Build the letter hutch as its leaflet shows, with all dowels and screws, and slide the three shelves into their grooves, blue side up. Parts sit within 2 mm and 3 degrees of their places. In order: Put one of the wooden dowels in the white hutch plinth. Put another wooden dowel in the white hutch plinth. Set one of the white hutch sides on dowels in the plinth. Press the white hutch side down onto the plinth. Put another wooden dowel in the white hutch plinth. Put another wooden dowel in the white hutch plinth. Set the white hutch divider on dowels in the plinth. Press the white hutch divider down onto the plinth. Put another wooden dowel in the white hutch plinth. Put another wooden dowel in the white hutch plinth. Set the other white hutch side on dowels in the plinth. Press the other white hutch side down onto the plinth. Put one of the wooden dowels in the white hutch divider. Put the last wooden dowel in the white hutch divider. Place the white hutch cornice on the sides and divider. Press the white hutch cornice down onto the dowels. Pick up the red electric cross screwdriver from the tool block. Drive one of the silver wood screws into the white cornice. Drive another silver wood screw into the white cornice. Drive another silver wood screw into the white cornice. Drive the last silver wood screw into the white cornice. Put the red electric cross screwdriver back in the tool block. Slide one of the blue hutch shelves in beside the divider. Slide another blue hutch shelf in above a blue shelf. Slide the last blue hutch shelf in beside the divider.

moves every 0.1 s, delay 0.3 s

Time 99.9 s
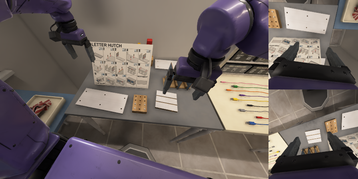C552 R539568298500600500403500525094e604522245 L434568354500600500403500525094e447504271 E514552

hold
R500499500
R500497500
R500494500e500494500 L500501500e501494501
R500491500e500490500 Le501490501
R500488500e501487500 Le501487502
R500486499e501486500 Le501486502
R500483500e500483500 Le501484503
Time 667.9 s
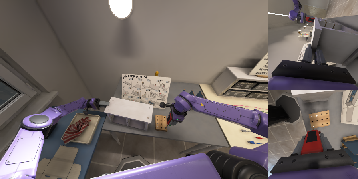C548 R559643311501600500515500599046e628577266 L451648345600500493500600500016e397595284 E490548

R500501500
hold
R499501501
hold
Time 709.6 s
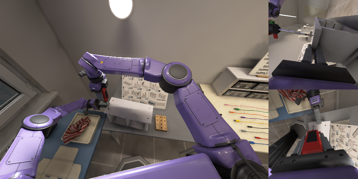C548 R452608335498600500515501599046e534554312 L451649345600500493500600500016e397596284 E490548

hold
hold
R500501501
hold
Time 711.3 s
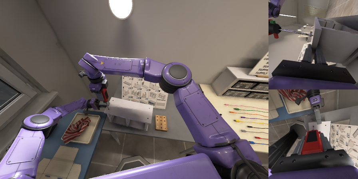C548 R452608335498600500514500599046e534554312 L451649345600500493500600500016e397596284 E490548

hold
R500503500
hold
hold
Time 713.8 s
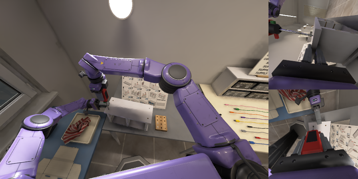C548 R452609335498600500514501599046e533554312 L451649345600500493500600500016e397596284 E490548

R499506501
hold
R499507500
hold
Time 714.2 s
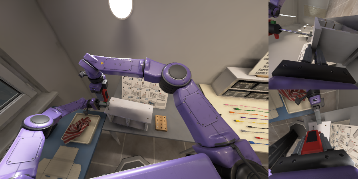C548 R452609335498600500514501599046e533554312 L451649345600500493500600500016e397596284 E490548

hold
R500507501
hold
R500507501
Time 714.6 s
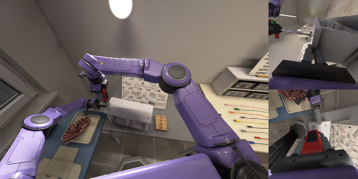C548 R452609335498600500514500599046e533554312 L451649345600500493500600500016e397596284 E490548

R499507501
R499508501
hold
hold
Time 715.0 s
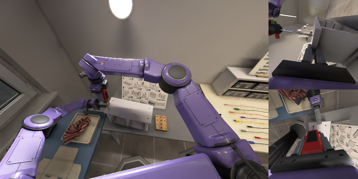C548 R452609335498600500514500599046e533554312 L451649345600500493500600500016e397596284 E490548

R500508501
hold
R500508501
R499508501
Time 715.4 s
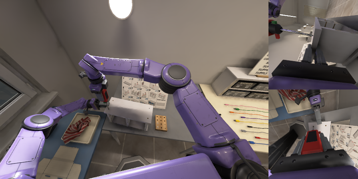C548 R452609335498600500514501599046e533554312 L451649345600500493500600500016e397596285 E490548

R499508501
R499509501
hold
R500509501
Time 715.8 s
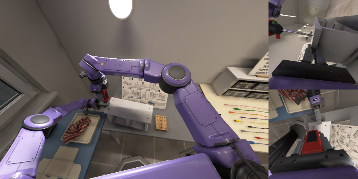C548 R452610335498600500514501599046e533555313 L451649345600500493500600500016e397596285 E490548

hold
R500509501
R499509501
R499510501
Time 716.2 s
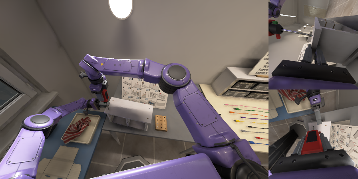C548 R452610335498600500514501599046e533555313 L451649345600500493500600500016e397596285 E490548

hold
hold
hold
R500510501
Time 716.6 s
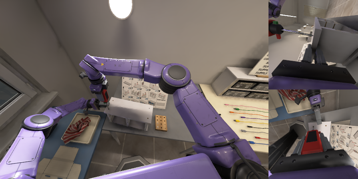C548 R452610335498600500514501599046e533555313 L451649345600500493500600500016e397596285 E490548

hold
hold
R499510501
R499510501
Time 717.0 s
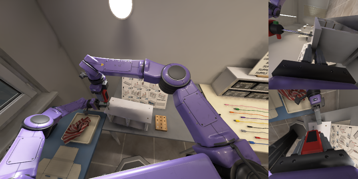C548 R452611335498600500514501599046e533555313 L451649345600500493500600500016e397596285 E490548

hold
R500510501
R500510501
R500510501
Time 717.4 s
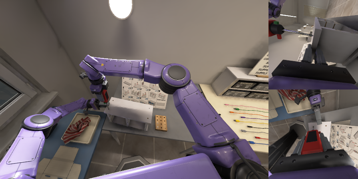C548 R452611335498600500514501599046e533555313 L451649345600500493500600500016e397596285 E490548

hold
R499511501
hold
hold
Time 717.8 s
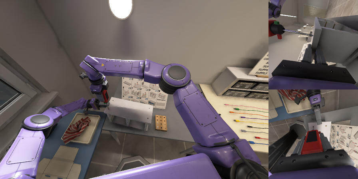C548 R452611335498600500514501599046e534555313 L451649345600500493500600500016e397596285 E490548

R500510501
R500510501
R500510501
hold
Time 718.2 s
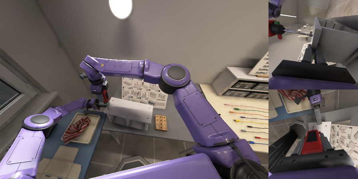C548 R452611335498600500514501599046e533555313 L451649345600500493500600500016e397596285 E490548

R500511501
hold
hold
hold
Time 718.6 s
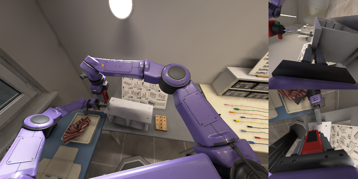C548 R452611335498600500514501599046e534555313 L451649345600500493500600500016e397596285 E490548

hold
hold
R499511501
hold
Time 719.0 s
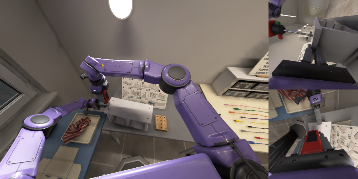C548 R452612335498600500514501599046e534556313 L451649345600500493500600500016e397596285 E490548

hold
R500510501
hold
R500511501
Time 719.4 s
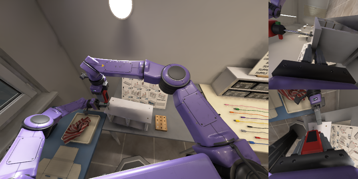C548 R452612335498600500514501599046e533556313 L451649345600500493500600500016e397596285 E490548

hold
hold
hold
hold
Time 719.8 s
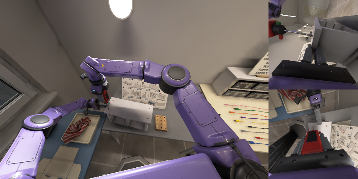C548 R452612335498600500513501599046e534556313 L451649345600500493500600500016e397596285 E490548

hold
hold
R500511501
hold
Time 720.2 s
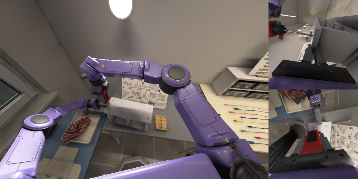C548 R452612335498600500513501599046e534556313 L451649345600500493500600500016e397596285 E490548

hold
hold
hold
hold
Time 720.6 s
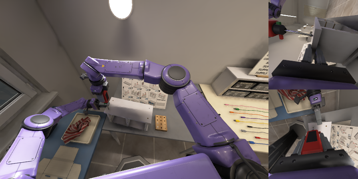C548 R452612335498600500513500599046e534556313 L451649345600500493500600500016e397596285 E490548

hold
hold
hold
R500511501
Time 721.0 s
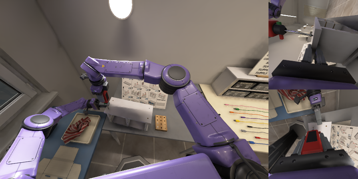C548 R452612335498600500513501599046e534556313 L451649345600500493500600500016e397596285 E490548

hold
hold
hold
R499510501
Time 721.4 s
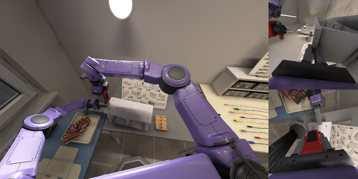C548 R452612335498600500513500599046e534556313 L451649345600500493500600500016e397596285 E490548

hold
R500510501
hold
hold
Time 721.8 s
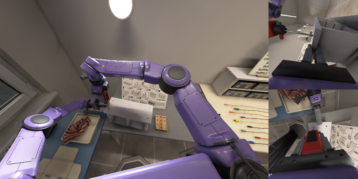C548 R452612335498600500513500599046e534556313 L451649345600500493500600500016e397596285 E490548

R500511501
hold
hold
R500510501
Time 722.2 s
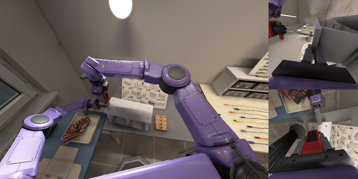C548 R452612335498600500513501599046e534556313 L451649345600500493500600500016e397596285 E490548

hold
hold
hold
hold
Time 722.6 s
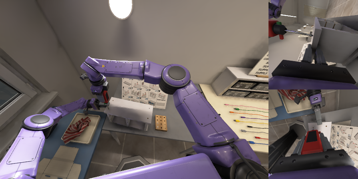C548 R452612335498600500513500599046e534556313 L451649345600500493500600500016e397596285 E490548

R500500501500500500500
hold
hold
hold
hold
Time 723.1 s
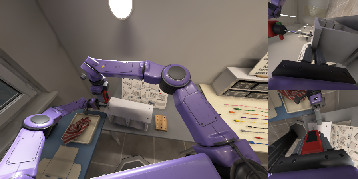C548 R452612335497600500513500599046e534556313 L451649345600500493500600500016e397596285 E490548

R500499500500500500500
hold
hold
R500499500
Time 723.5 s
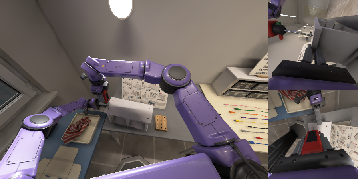C548 R452612335497600500513501599046e534556313 L451649345600500493500600500016e397596284 E490548

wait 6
R500493500
R502488499
R510485498
R521487498
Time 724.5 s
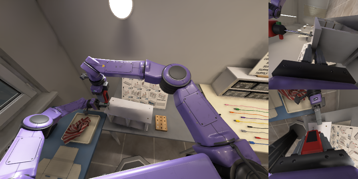C548 R452612335498600500513501599046e534555313 L451649345600500493500600500016e397595284 E490548

R534492497
R542496495
R547498494
R547499494499500499500
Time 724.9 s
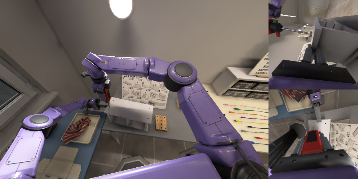C548 R459607334497600500513500599046e542552314 L451649345600500493500600500016e398596284 E490548

R546499494
R544500494499500498500
R545500494
R545500495
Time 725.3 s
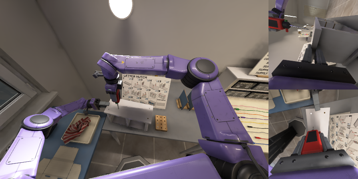C548 R475607331497600500513500599046e559551315 L451649345600499493501600500016e397596284 E490548

R546500494500501499500
R546499494
R546499495
R546498496
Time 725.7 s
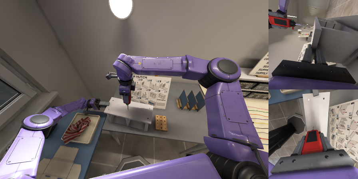C548 R492607329498600500513500599046e575551313 L451649345600499493501600500016e397596284 E490548

R546498495
R546498493
R544499492500500498500
R545500492
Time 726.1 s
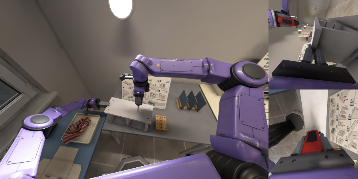C548 R507607327498600500513500599046e588551309 L451649345600499493501600500016e397596284 E490548

R545499493
R546499494499501499500
R544502495
R541507496
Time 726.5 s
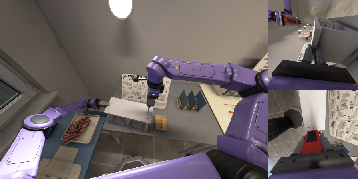C548 R526606324499600500513500599046e606553297 L451649345600499493501600500016e397596284 E490548

R531520496
R520533496
R512542497
R509543499
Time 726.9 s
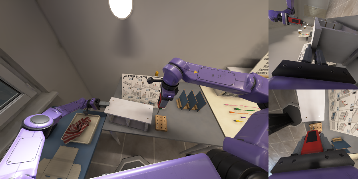C548 R540609322499600500514500599046e616559286 L451649345600499493501600500016e397596284 E490548

R507543500
R506543500e503517499
R503542499
R501539499
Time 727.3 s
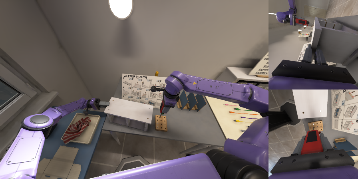C548 R544625321500600500514500599046e619565284 L451649345600499493501600500016e397596284 E490548

R499530500
R499520500
R500509501
hold
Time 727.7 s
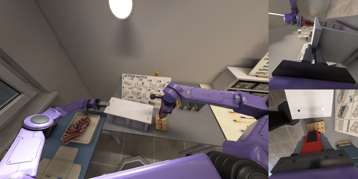C548 R545641321500600499514501599046e619570285 L451649345600499493501600500016e397596284 E490548

hold
hold
R499500500
R499502499
hold
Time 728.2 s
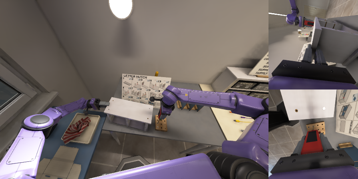C548 R545643321500600500514500599046e619570286 L451649345600499493501600500016e397596284 E490548

hold
hold
hold
hold
